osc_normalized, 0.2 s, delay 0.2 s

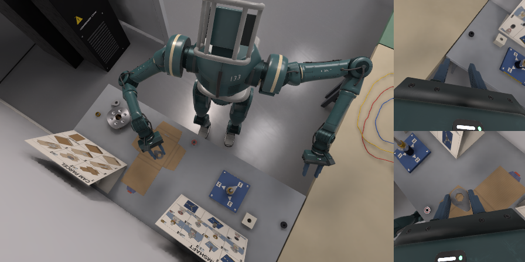R 469 -220 185, 41 39 -82, 68 -73 0, 41. L 367 516 185, 70 9 -70, 13 -99 0, 45. Base. Camera 598 80 1304, -26 -13 -96, -27 96 -5

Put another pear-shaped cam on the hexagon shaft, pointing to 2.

[-0.005, 0.200, 0.072, 0.000, 0.001, 0.014, 0.43, 0.000, 0.000, 0.000, 0.000, 0.000, 0.000, 0.19, 0.000, 0.000, 0.000]
